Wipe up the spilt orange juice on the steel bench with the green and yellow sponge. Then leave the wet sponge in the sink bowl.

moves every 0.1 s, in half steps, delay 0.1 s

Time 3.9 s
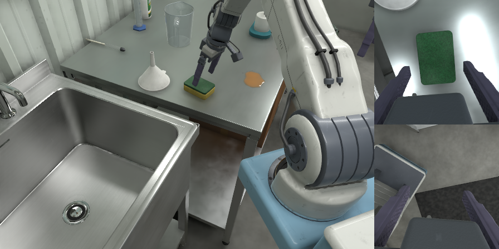C547 R624610427500600500569500573080e636502369 L516657454480597516562500578080e539544390

L486558512
L488548510
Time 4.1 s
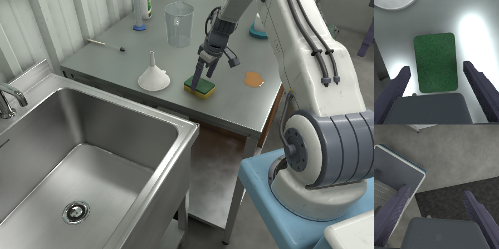C547 R624610427500600500569500573080e636502369 L515662455480597516562500578080e538549392

L491532505
hold
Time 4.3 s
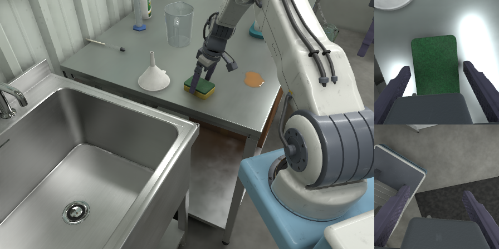C547 R624610427500600500569500573080e636502369 L514666456480597516562500578080e537553394

hold
hold
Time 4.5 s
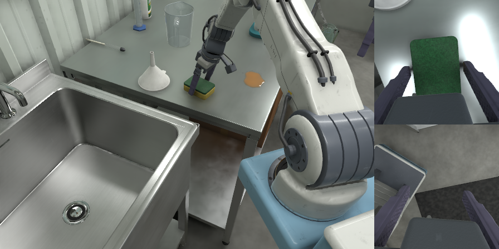C547 R624610427500600500569500573080e636502369 L514668456480597516562500578080e537554394

hold
L500500500500500500468
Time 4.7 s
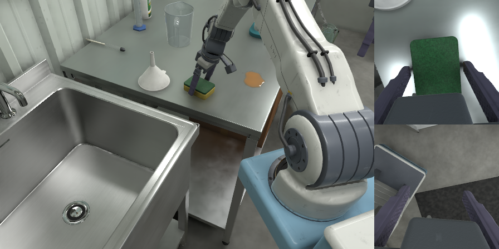C547 R624610427500600500569500573080e636502369 L514668456480597516562500578080e537554394

hold
hold
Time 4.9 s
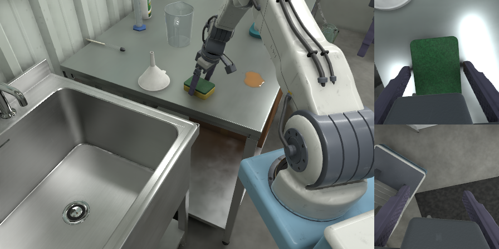C547 R624610427500600500569500573080e636502369 L514668456480597516562500578065e537554394

hold
hold
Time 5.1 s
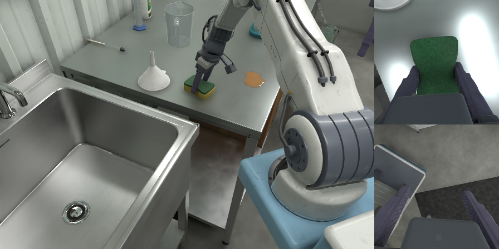C547 R624610427500600500569500573080e636502369 L514667456480597516562500578049e537554394

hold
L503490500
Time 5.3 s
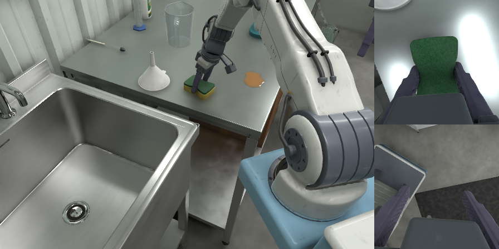C547 R624610427500600500569500573080e636502369 L514668456480597516562500578049e537554394

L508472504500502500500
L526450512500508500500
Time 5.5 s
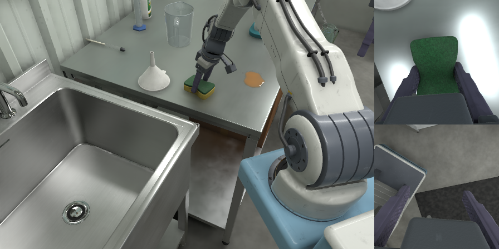C547 R624610427500600500569500573080e636502369 L514667456480597516562500578049e537554394

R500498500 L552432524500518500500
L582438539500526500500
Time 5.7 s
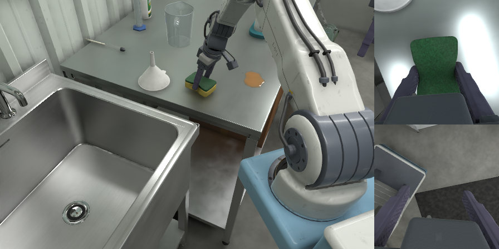C547 R624610427500600500569500573080e636502369 L515663457480597517564500577054e538552394

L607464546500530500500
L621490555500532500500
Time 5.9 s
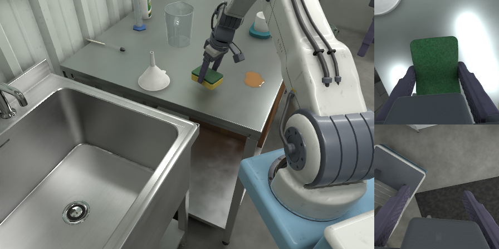C547 R624609427500600500569500573080e636502369 L522658460481597518569500572060e541549393

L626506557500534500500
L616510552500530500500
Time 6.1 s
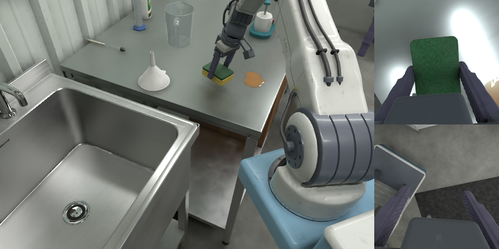C547 R624609427500600500569500573080e636502369 L532657464483597520575500566063e546549393

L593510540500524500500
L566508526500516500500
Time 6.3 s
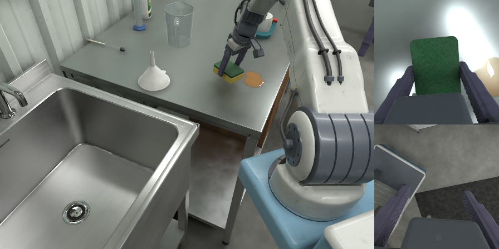C547 R624609427500600500569500573080e636502369 L541658468484597521581500559064e551552395

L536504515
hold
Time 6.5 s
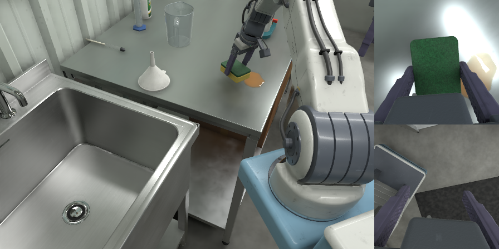C547 R624609427500600500569500573080e636502369 L546659470485597521583501556056e554555396

hold
hold
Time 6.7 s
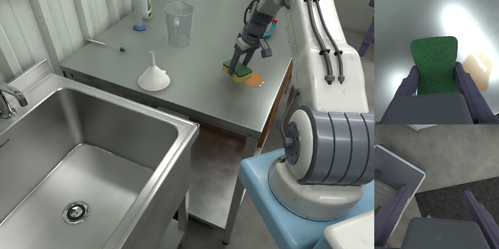C547 R624609427500600500569500573080e636502369 L547659470485597522584500555049e555555396

hold
L505518503
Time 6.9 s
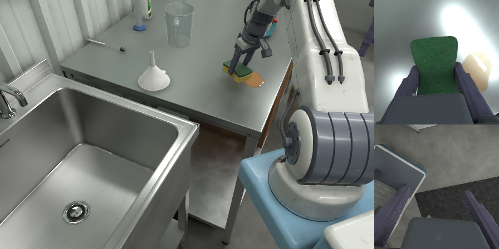C547 R624609427500600500569500573080e636502369 L548659470485597522584500555049e555555396

L512538505500502500500
L522556510500504500500
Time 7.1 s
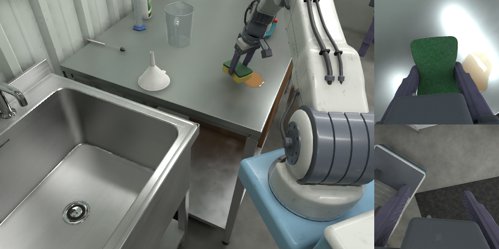C547 R624609427500600500569500573080e636502369 L548660470485597522584500555049e555556396

L533558517500508500500
L552544527502510499500
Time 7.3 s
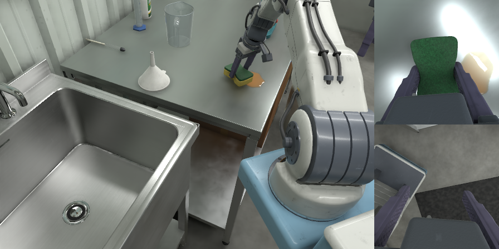C547 R624609427500600500569500573080e636502369 L550665471486597522584500554049e556559397

L569524536502514499500
L583510543502514499500
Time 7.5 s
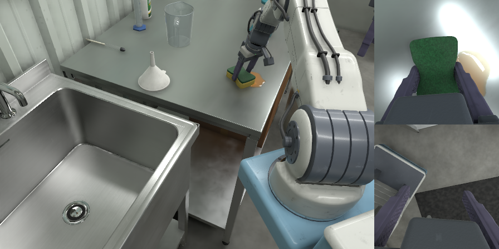C547 R624609427500600500569500573080e636502369 L553668473486597522586500551049e557564398

L590508542500516500500
L592506532500516500500
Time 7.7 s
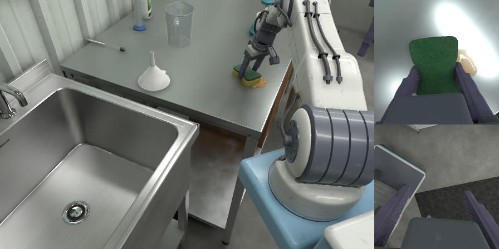C547 R624609427500600500569500573080e636502369 L560668476487596523588500548049e560568399

L589504516500516500500
L578504481499514498500
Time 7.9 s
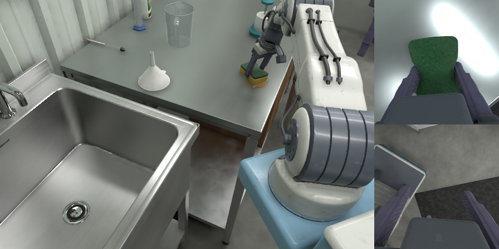C547 R624609427500600500569500573080e636502369 L567668479488596524590500544049e564573399

L557504450499512498500
L518504431499504498500
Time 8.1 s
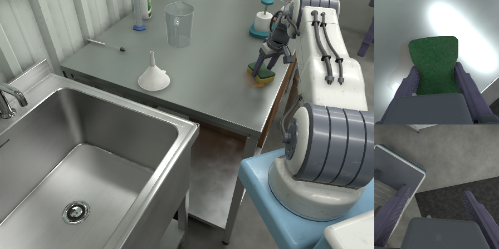C547 R624609427500600500569500573080e636502369 L573668478489596524591500540049e567574399

L475504427499496498500
L441504432499490498500
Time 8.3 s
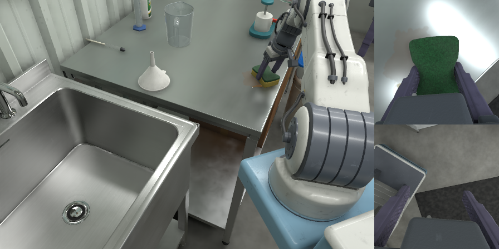C547 R624609427500600500569500573080e636502369 L575668473490596525592500539049e569568398

L420504439499486498500
L413502443498484501500
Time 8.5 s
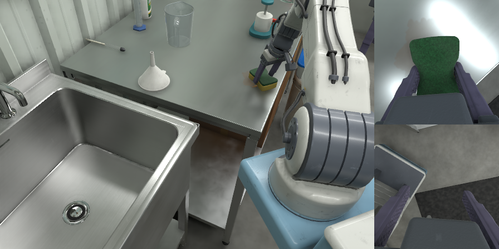C547 R624609427500600500569500573080e636502369 L570668468489596524591499542049e567562397

L410500445498484501500
L407486442498486501500
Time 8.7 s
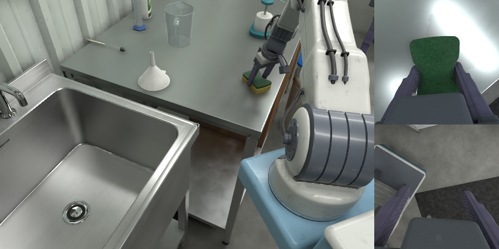C547 R624609427500600500569500573080e636502369 L564668464488596524589499545049e564558396

L403470440497488500500
L399448436497490500500
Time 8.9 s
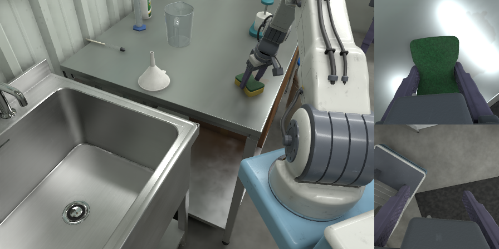C547 R624609427500600500569500573080e636502369 L556668460487596523587500549049e561554395

L401430434500492500500
L399424433500492500500
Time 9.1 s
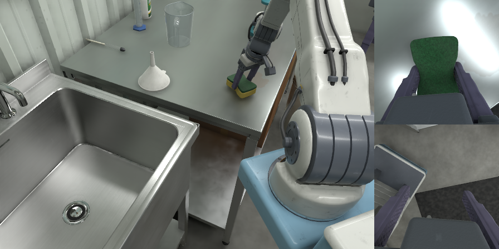C547 R624609427500600500569500573080e636502369 L548664455487597522586500551049e556548393

L404426435500492500500
L418440446
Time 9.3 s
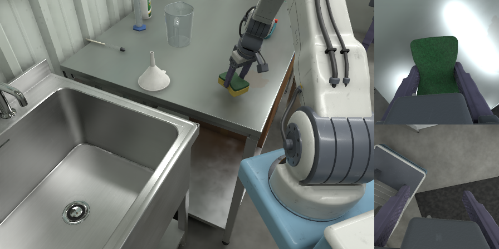C547 R624609427500600500569500573080e636502369 L540657450487596523585499553049e551541390

L440454459498494501500
L464474475
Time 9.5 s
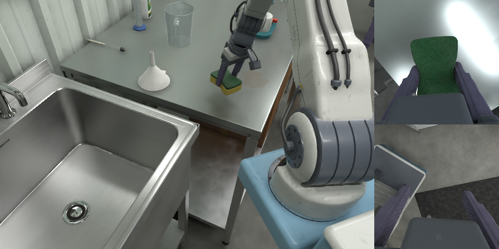C547 R624609427500600500569500573080e636502369 L533652446486596522584499554049e547535386

L481486487
hold
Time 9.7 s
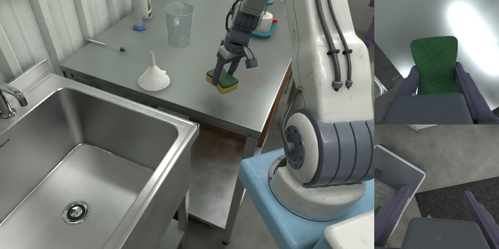C547 R624609427500600500569500573080e636502369 L531650444486597522583500555049e545533384

hold
hold
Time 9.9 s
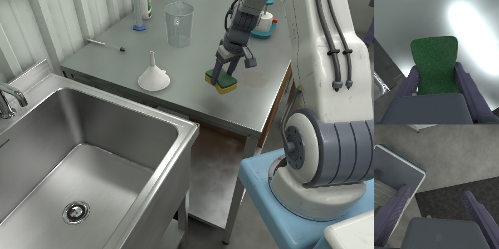C547 R624609427500600500569500573080e636502369 L530650444486597522583500555049e545532383

hold
L483500489500498500500
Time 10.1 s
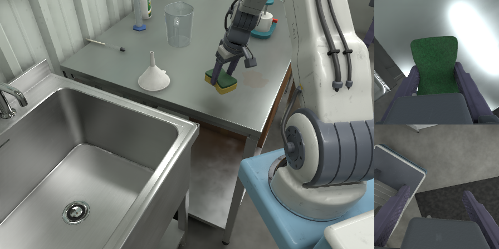C547 R624609427500600500569500573080e636502369 L530650444486597522583500555049e545532383

L461500475500496500500
L429498452500490500500
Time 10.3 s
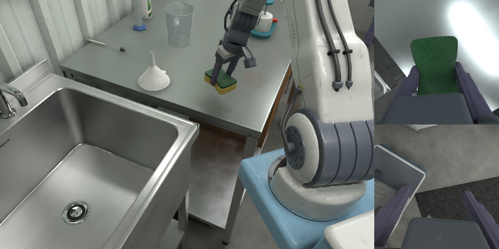C547 R624609427500600500569500573080e636502369 L529650443485597522583500556049e544532383

L405498436500486500500
L386496426500484500500
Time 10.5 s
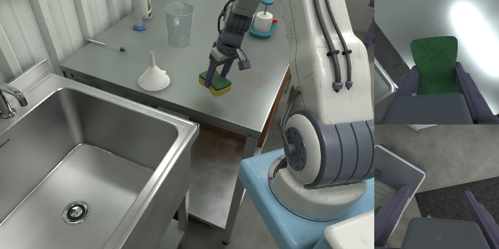C547 R624609427500600500569500573080e636502369 L523650440485597521582500558049e542531382

L378496422500482500500
L375496419500482500500
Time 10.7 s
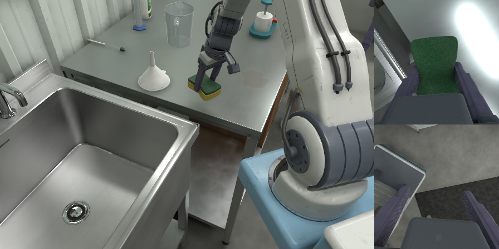C547 R624609427500600500569500573080e636502369 L514650434484597521579500561049e537529380

L377496418500480500500
L375494419500480500500
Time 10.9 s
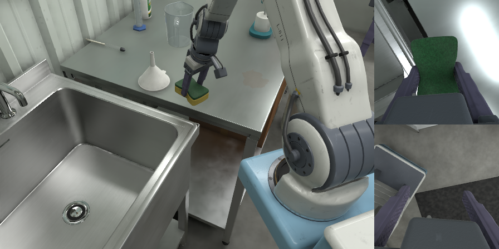C547 R624609427500600500569500573080e636502369 L504649428483597520576500565049e531528377

L375494419498478501500
L375494419498478501500
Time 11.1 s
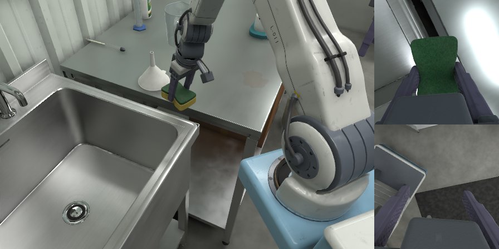C547 R624609427500600500569500573080e636502369 L494649422482597519572499570049e526527373

L375494419498478501500
L374494418500480500500
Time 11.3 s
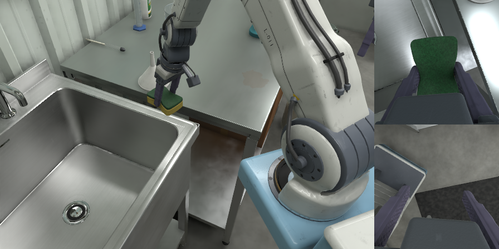C547 R624609427500600500569500573080e636502369 L484649416481597518568500574049e520527370

L374496418500480500500
L374500418500482500500
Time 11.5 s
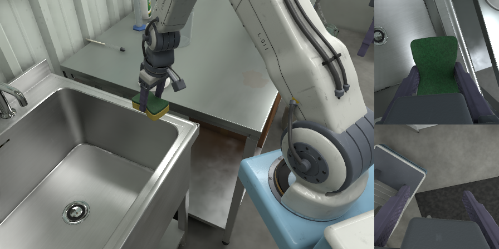C547 R624609427500600500569500573080e636502369 L474648410480597517563500577049e515527367

L375506416498482501500
L375518419498486501500
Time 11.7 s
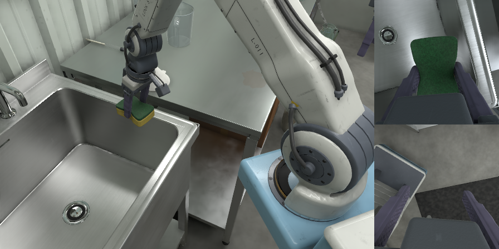C547 R624609427500600500569500573080e636502369 L464648403480597516559499580049e509528363

L379532421498488501500
L387554427500490500500
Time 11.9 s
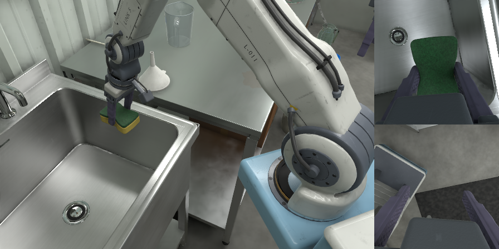C547 R624609427500600500569500573080e636502369 L454650397479597514556500583049e504530360

L397576433501490502500
L416600443501490502500
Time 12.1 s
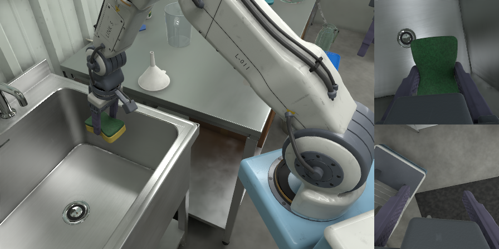C547 R624609427500600500569500573080e636502369 L444654392479597514554500584049e498534357

L433620454500490503500
L453632469498490501500
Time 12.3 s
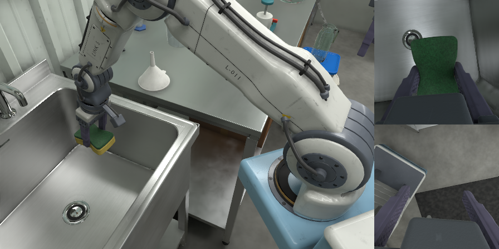C547 R624609427500600500569500573080e636502369 L437662387478597514551499586049e492541355

L469640479
L484644487
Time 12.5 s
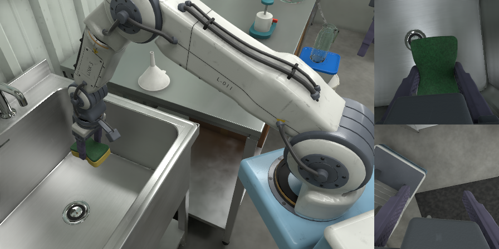C547 R624609427500600500569500573080e636502369 L434673385478597512549500587049e487549355

L494646492501498502500
L499648496
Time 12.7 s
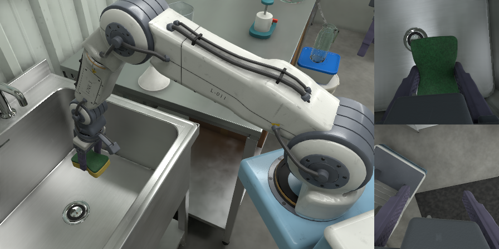C547 R624609427500600500569500573080e636502369 L432684384478597512548500588049e483559356

L502646499
L503648500
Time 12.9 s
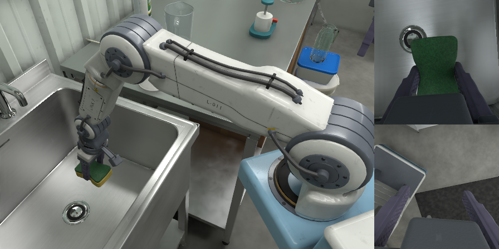C547 R624609427500600500569500573080e636502369 L432696384478597512548500588049e481569357

L503646500
L503646500
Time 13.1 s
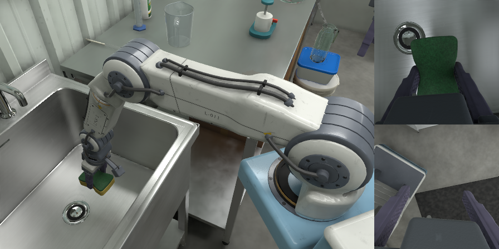C547 R624609427500600500569500573080e636502369 L432708384478597512548500588049e480580357

L502640499
L502622499
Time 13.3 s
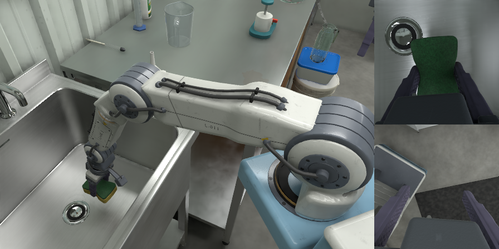C547 R624609427500600500569500573080e636502369 L432719384478597512548500588049e481592357

L502602499
L500578500
